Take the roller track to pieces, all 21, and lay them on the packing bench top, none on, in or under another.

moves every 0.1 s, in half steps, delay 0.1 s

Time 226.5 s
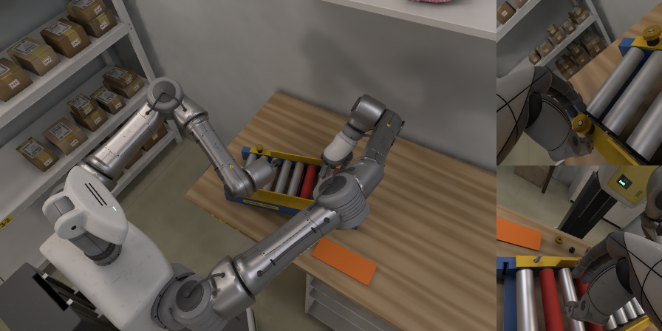C554 R542737404500600500417500445036t514524634i525577635m507576635r489543571e530676345 L465751406500600500574500433039t514477634i525422635m506421635r489456571e420666434

hold
Lt500497500i500503500m500503500
Lt501495500i500505500m500505500
Lm500505500
Lt501496500i500505500m500505500
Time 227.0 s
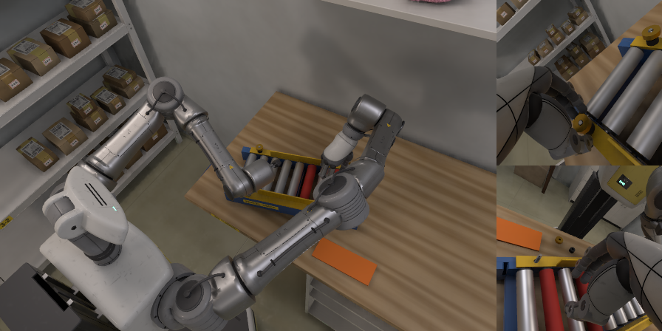C554 R542736404500600500417500445036t514524634i525577635m507576635r489543571e530676345 L465751406500600500574500433031t515473634i525426635m506425635r489456571e420666434

Lt501497500i500505500m500505500
Lt501497500i500505500m500505500
Lt501497500i500502500m500505500
Lt501497501i500500499m501500500
L499498499500494500500t500493498i500505498m500504498
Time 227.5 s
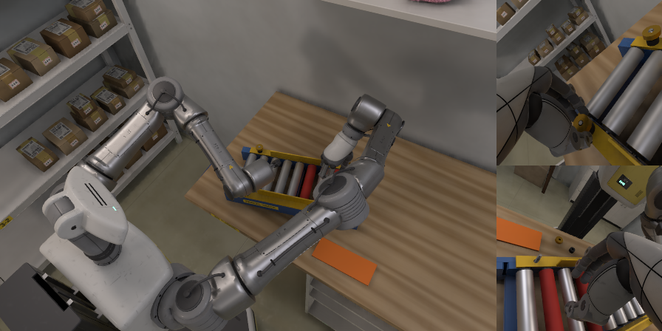C554 R542736404500600500417500445036t514524634i525577635m507576635r489543571e530676345 L465751406500600500574500433023t515469634i525430635m507431636r489456571e420666434

L499498499500478500500t502481494i499511497m500510496r500500497
L497498500500460500500t503472489i498516495m499515493
L499498501500440500500t503472489i497516495m499515493r500500497
L499498501500426500500t503472489i497516495m499516493r500500497e500508503
L499496501499422499500t503472489r500500497
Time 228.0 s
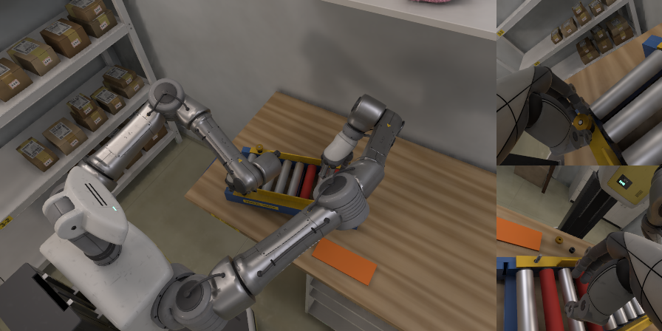C554 R543736404500600500417500445036t514524634i525577635m507576635r489543571e530676345 L465751406500600500595500469018t516467634i526432635m506432635r489456567e420667434

L497496500499422499500t503472489r500500497
L497498500500420500500t503472489r500499497e483506515
L497498500500420500500t503472489r500499497
L497498500500420500500t503471489r500499497e474504522
L497498500499420499500t503471489m499515494r500499498
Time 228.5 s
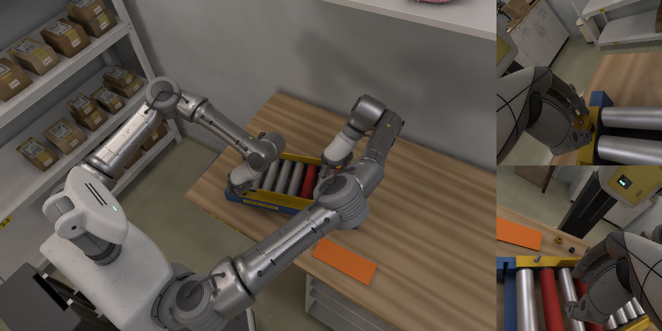C554 R543736404500600500417500445036t514524634i525577635m507576635r489543571e530676345 L465751407500600501595500533018t516467634i526433635m507433635r489455562e417668437

L497498500499420499500t503471489r500499498e461498529
L497498500499420499500t503471489m500514494r500499499
L496498499499422499500t503471488e451492528
L497498500499422499500t503471488i497516494
L497498500500422500500t503471488e440498531
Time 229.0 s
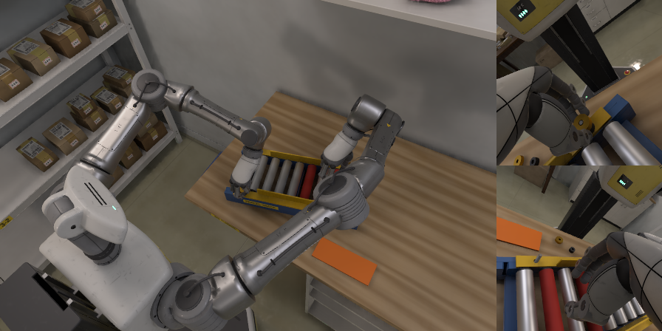C554 R542737404500600500417500445036t514524634i525577635m507576635r489543571e530676345 L465751407499600500542500591018t516467634i527433635m507433635r489454560e403665445

L497498500499420499500t503471489
L497498500500422497500t503471489
L496498499500422497500t503471489
L496498499500422497500t503471489e455452501
L497498500500420500500t503470489
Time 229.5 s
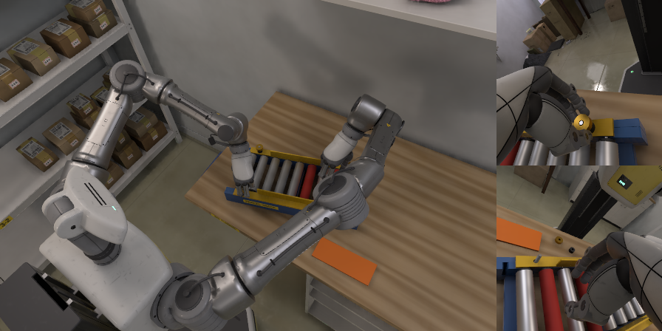C554 R542736404500600500417500445036t514524634i525577635m507576635r489543571e530676345 L465751407499600500478500597018t516468634i527433635m507433635r489454560e390661450

L499500499501422499500t503470489
L497500497501422499500t503471489
L497498494500422500500t503470488
L497500494500422500500t503470488
L497500494503422500500t503470488i497514495
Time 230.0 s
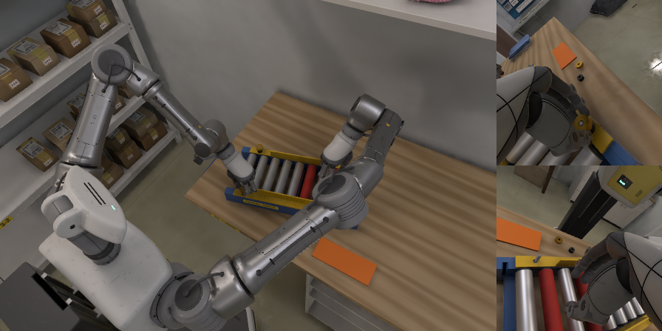C554 R542736405500600500417500445036t514524634i525577635m507576635r489543571e530676345 L465751407499600499419500558018t516468634i526434635m507434635r489454560e391636437

L497498497503426500500t504470488e605432346
L497498497503442500500t504469488
L497498497504462501500t504469488e560484408
L497498497504482501500t504469488
Lt504469488
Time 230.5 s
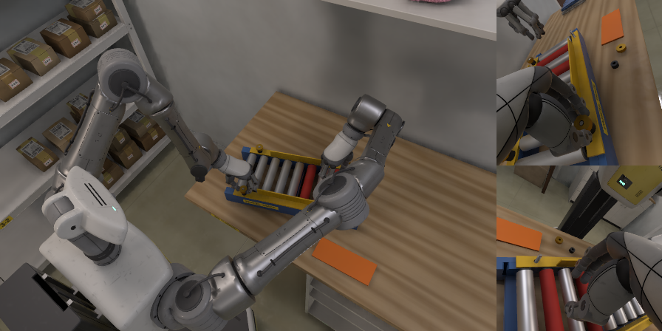C554 R542736404500600500417500445036t514524634i525577635m507576635r489543571e530676345 L465751407500600499400500510018t516468634i527434635m507434635r489454560e411620405

Lt504470488
Lt504469488
L497500497500500500500t504470488
Lt503474490i497512496m499511495
Lt501489497i499505498m500505498
Lt500501500i501500500m501500500
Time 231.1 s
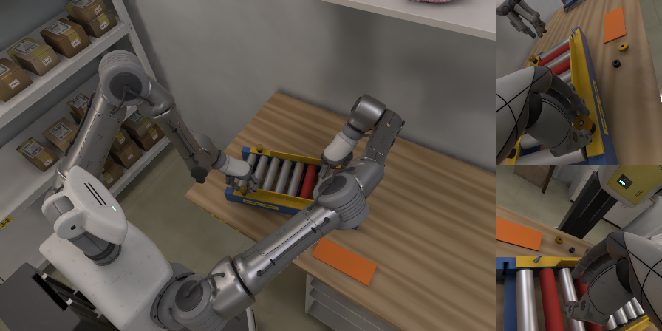C554 R542736404500600500417500445036t514524634i525577635m507576635r489543571e530676345 L465751407500600500400500509018t516468634i526434635m507434635r489454560e413619402

Li500499500m500499500
Lm500499500
Lt500500499i500499500m500499500
L497498500t500501500i500498500m500498500
Lt499505500i500494500m500494500r500501502
Lt499507500i499491500m500490499r500501506
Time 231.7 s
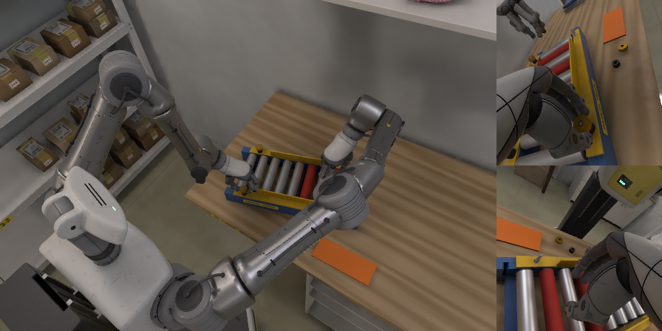C554 R542736404500600500417500445036t514524634i525577635m507576635r489543571e530676345 L465751406500600500400500509024t515471634i527431635m507431635r489454560e413619402

Lt499505500m500493500r500503507
Lr500502507
Lr500501505
L497498500500502500500i500499500
L497498497500516500500t500499500
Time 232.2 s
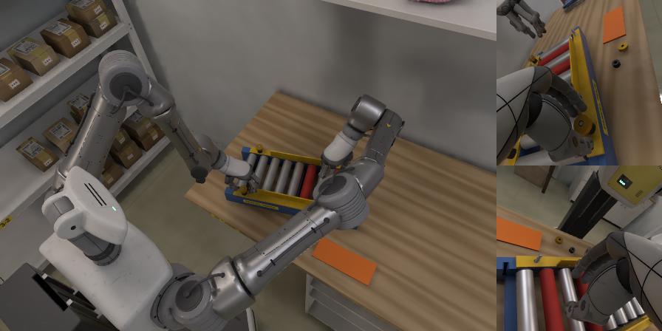C554 R542736404500600500417500445036t514524634i525577635m507576635r489543571e530676345 L465751407500600500400500509039t514477634i526422635m507422635r489457570e413619402

L497500497500534500500
L497500497499560499500
L497500494497582500500
L499500499500590500500e360646715
L499498510501586499500e371696695
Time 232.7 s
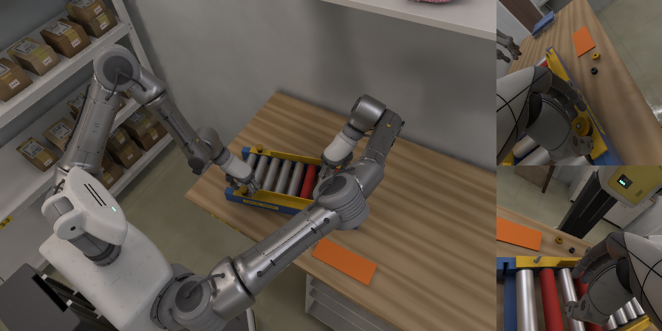C554 R542736404500600500417500445036t514524634i525577635m507576635r489543571e530676345 L465752405499600499412499548038t514476634i526422635m507423635r489457571e400626424

L498496514500586497500e418700637
L497494506496590499500
L500496497496594502500e528622532
L500498494497594500500
L500498494499594501500e573558487
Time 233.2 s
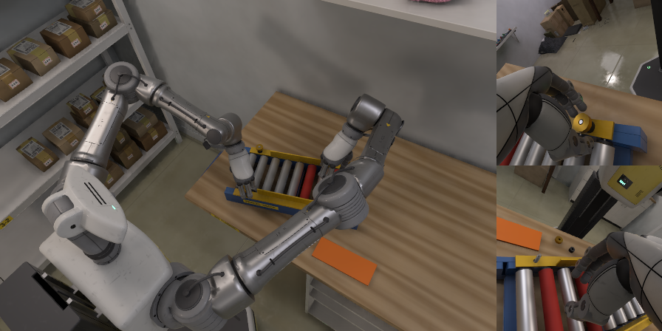C554 R542736405500600500417500445036t514524634i525577635m507576635r489543571e530675345 L465751407500600501475499597038t514476634i526422635m507422635r489457571e385666454

L497498497499594501500
L498498496499596501500e584530467
L498498496500596503500
L500498494501594501500e578512458
L498498496501594501500e572496456
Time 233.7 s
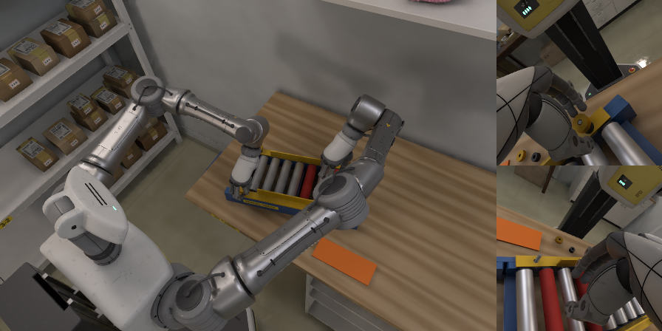C554 R542737404500600500417500445036t514524634i525577635m507576635r489543571e530676345 L465751407501600500564500577038t514476634i526422635m507422635r489457571e406677446

L496498496501594501500
L497496494501596501500e554492460
L497498497501596501500e548472458
L497500497503594500500e537470464
L496500496503594500500e527472471
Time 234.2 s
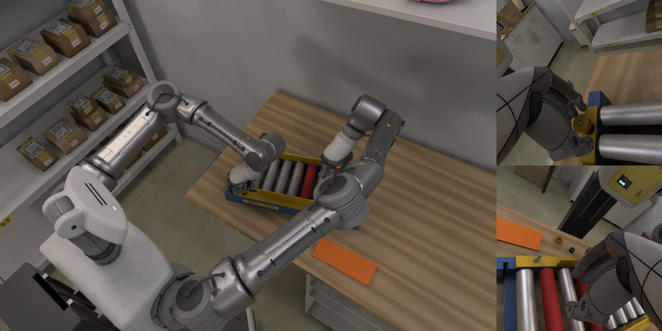C554 R542736404500600500417500445036t514524634i525577635m507576635r489543571e530676345 L465751407501600499599500510038t514476634i526422635m507422635r489457571e416673438

L496498496503596500500e520464473
L497496497501584501500
L496498496501564501500e501486493
L496498499500540500500
hold
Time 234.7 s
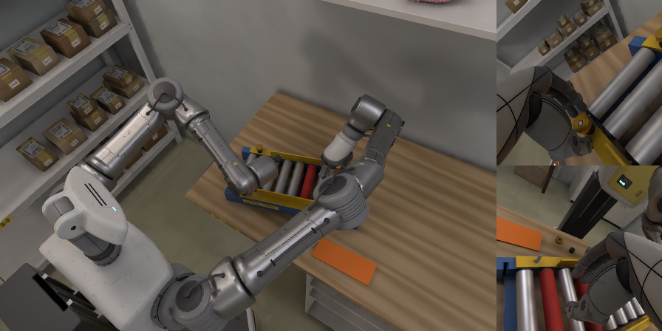C554 R542736404500600500417500445036t514524634i525577635m507576635r489543571e530676345 L465751406500600500579500439038t514476634i526422635m507422635r489457571e420666434

hold
hold
Lt500497500i500503500m500504500
Lt501496500i500504500m500505500
Li500504500m500505500
Lt501497500i500504500m500505500
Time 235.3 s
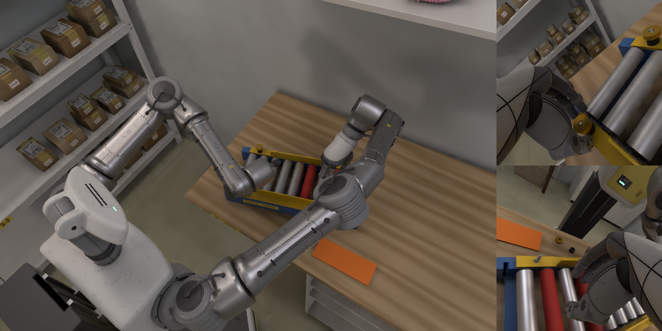C554 R543736404500600500417500445036t514524634i525577635m507576635r489543571e530676345 L465751407500600500574500433033t515474634i526424635m507425635r489457571e419666434

Lt500497500i500504500m500505500
Lt500497500i500504500m500505500
Lt500497500i500504500m500505500
Lt501496500i500504500m500500499
L499500499500490500500t500501500i500505500m500500499
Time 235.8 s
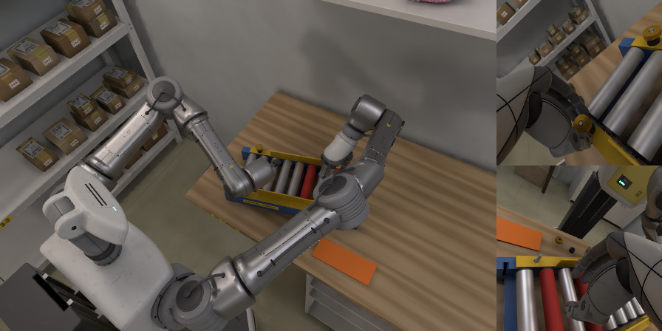C554 R542736404500600500417500445036t514524634i525577635m507576635r489543571e530676345 L465751407500600500574500433023t515470634i526431635m507432636r489457571e419666434

L499500499500474500500t500499500i499500500m500503499
L499500499501454499500t501487496i498505498m500509497r500500499
L499498499501436499500t502475492i498511496m499514495r500500497e504508501
L499498499500424500500t503470489i498515495m499517493
L499498499500420500500t503472490r500500497e496510507
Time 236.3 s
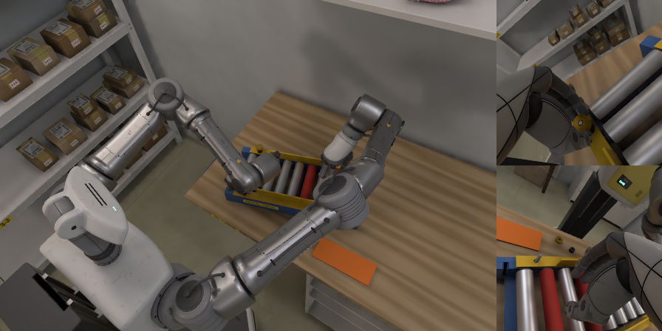C554 R542736404500600500417500445036t514524634i525577635m507576635r489543571e530676345 L465751406500600500591500459020t516468634i525432635m507432635r489457569e420667433

L497498500499420499500t503472490i497515495r500500497
L497498500499420499500t502472489r500500497e482508516
L497498500499420499500t503472489r500499497
L497498500500420500500t503471489r500499497e472504523
L497500500500422500500t502472489r500499497
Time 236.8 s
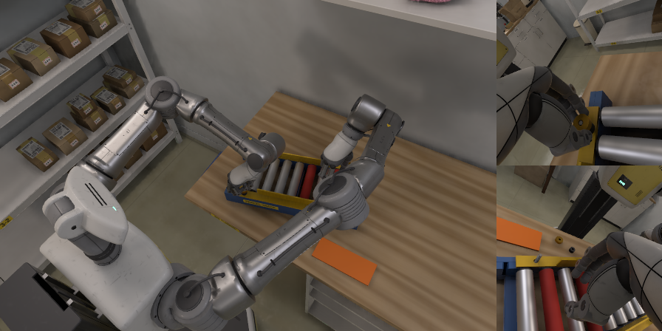C554 R542737404500600500417500445036t514524634i525577635m507576635r489543571e530676345 L465751407500600501595500530019t516467634i525433635m507433635r489456564e416668437

L497500500499422499500t502471489e463500528
L497500500499420499500t502472489r500499498
L499500499499420499500t502471489e451492528
L499498499499422499500t502472489r500498499
L497498500499422499500t502471489e437500534
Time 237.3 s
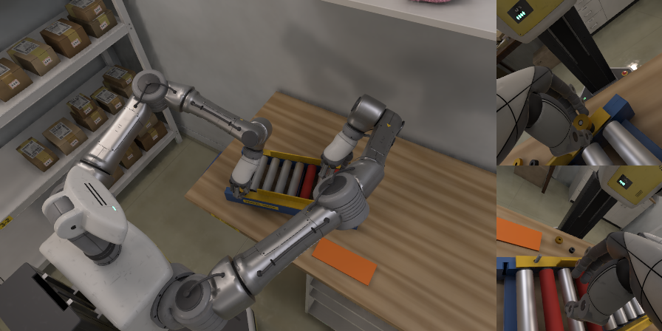C554 R542736404500600500417500445036t514524634i525577635m507576635r489543571e530676345 L465751407499600501551500586019t516467634i525433635m507433635r489455561e405666444

L497498500499422499500t502471489
L497498500499422499500t502471489
L497498500500422497500t502471489e448462509
L497498500501420499500t502471489
L497498500501420499500t502471489
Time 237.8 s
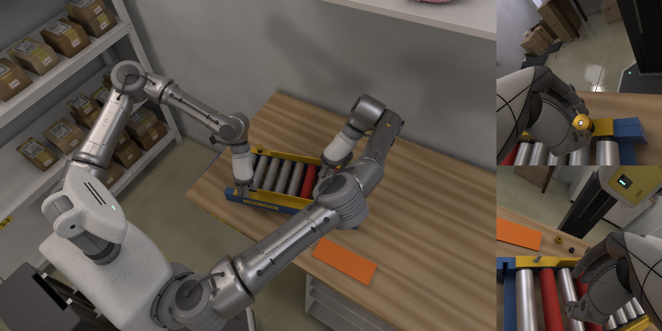C554 R542736404500600500417500445036t514524634i525577635m507576635r489543571e530676345 L465751407499600500481500598019t516468634i525433635m507433635r489453560e390660450

L499500499501422499500t502471489
L498500496499422499500t502471489
L498500496499422499500t502471489i498514495
L498500496500422500500t502471489
L498500496503422500500t502470488
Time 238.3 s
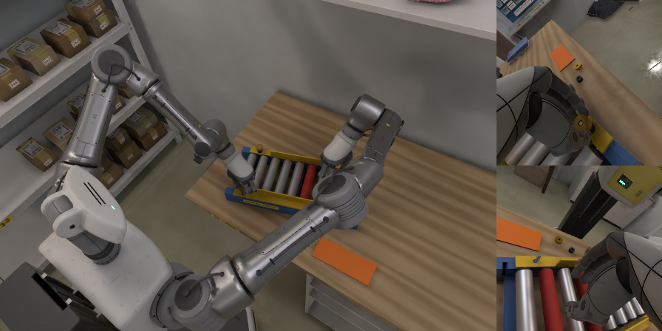C554 R542736405500600500417500445036t514524634i525577635m507576635r489543571e530676345 L465751407500600498420501560018t515468634i525434635m507434635r489453560e392634436

L499498499504432501500t502470488e602442349
L497498500504446501500t502470489i498512496
L497500500504466501500t502470489
Lt502470488
Lt502470488
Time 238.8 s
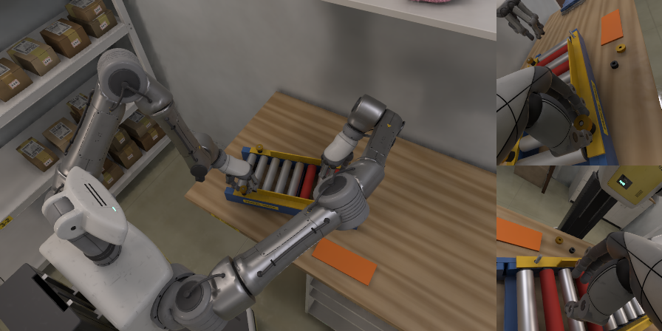C554 R543736404500600500417500445036t514524634i525577635m507576635r489543571e530676345 L465751407500600499400500510018t515468634i526434635m507434635r489453560e412620404

Lt502470488
Lt501472490i497512496m499514494
Lt500486496i499506498m499507497
Lt500501500i501500500m500501500
Li500499500m501500500
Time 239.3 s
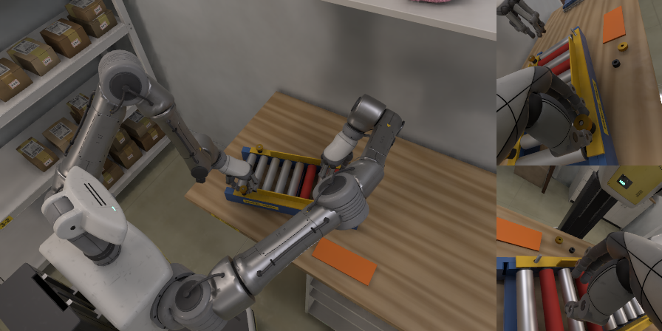C554 R542736404500600500417500445036t514524634i525577635m507576635r489543571e530676345 L465751407500600500400500509019t515469634i526433635m506434635r489453560e413619402

Lm501499500
Lt500499500i499499500
Lt500501500i500498500m500498500
Lt499504500i500494500m500494500r500501501
Lt499508500i500490500m499489500r500502505
Lt499506500i500493500m499492500r500503507
